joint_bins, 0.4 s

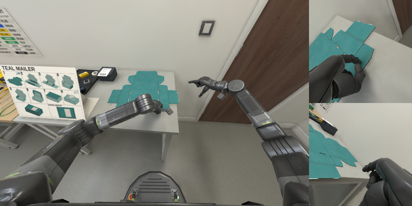R joints 46 45 -33 73 104 -45 -54, 626 -267 930, 37 37 -85, 60 60 53, 72, tips 15 -12 123, 15 106 124, 6 44 75, -10 40 67, -21 39 59. L joints 54 20 -66 106 29 -85 51, 459 -7 863, -3 1 -100, -94 34 4, 0, tips 33 -78 95, 29 -110 121, 6 -40 64, -10 -38 59, -22 -37 55. Torso joints 294. Base. Camera 92 -1 1383, 67 1 -75, 1 -100 0

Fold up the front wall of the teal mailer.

128 128 128 128 128 128 128 191 128 128 128 128 128 128 128 128 128 128 128 128 128 128 128 124 122 124 137 121 119 137 0 128 128 128 128 128 128 128 128 128 128 128 128 128 128 128 128 128 128 128
